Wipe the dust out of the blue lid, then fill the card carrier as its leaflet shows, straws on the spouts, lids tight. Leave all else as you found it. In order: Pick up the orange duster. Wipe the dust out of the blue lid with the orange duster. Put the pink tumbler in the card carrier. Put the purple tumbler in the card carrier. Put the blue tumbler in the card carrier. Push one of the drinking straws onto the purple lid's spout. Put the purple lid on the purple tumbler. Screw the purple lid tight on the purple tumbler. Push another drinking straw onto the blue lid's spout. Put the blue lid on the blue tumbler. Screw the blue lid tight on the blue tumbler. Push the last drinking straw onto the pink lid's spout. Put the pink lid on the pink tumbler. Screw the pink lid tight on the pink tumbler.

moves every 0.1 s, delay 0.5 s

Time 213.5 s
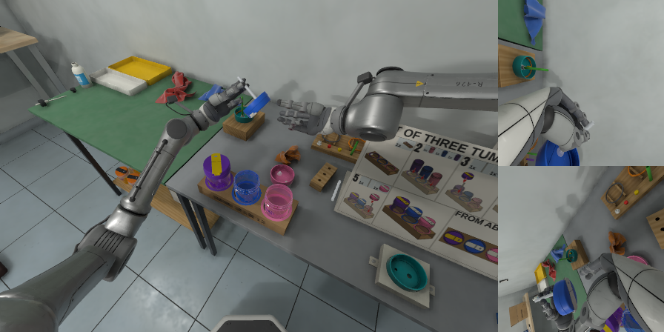C549 R524579372407493536515582555101t509492634i526610636m507609635r489544571e632530296 L495573394581441504477462411003t517460634i526441636m508441637r489454560e417621290

R484490508498502508500 L498491500496499494500t497481493e502498502
R480490510499502504500 L498494500t496481493
R481492508 Lt496481493
R487494505 Lt496480493
R494496501 Lt496480492
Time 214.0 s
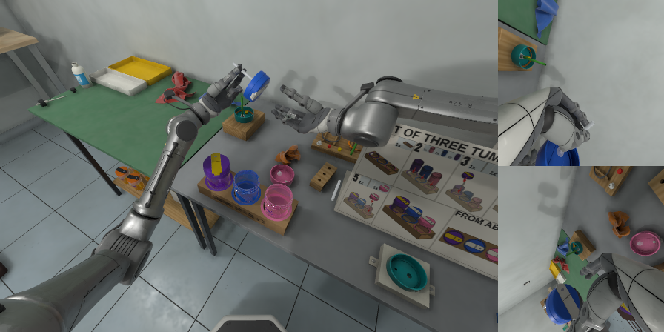C549 R522574375416469544493588547101t509492634i526610636m507609635r489544571e634546294 L493564397569430516473454416003t517460634i526441636m508441637r489454560e426624289

Lt496480492i497509496
L499499498t496481493
Lt496481493
Lt496481493i499509497
Lt495481493
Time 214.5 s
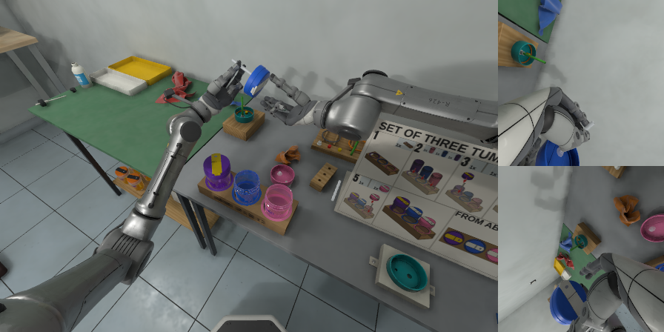C549 R515570380419465547489588546101t509492634i526610636m507609635r489544571e629553300 L493563397566428519472453417003t517460634i526441636m508441637r489454560e427624289

R498499498 L499499498t495481493
Lt495481492
Lt495480492
Lt495480492
Lt495481493
